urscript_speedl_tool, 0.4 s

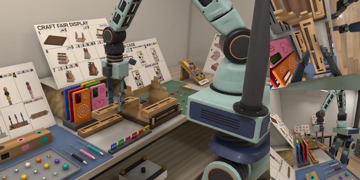R -79 441 1047, -1 100 1, 74 1 -67, 44. Base. Camera 575, 0 34 94, 100 0 0

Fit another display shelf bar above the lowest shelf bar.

speedl(in_tool([0.143, 0.028, -0.098, 0.00, 0.00, 0.00]), a=5)
rq_move(191)
set_base([0.000, 0.000, 0.000])
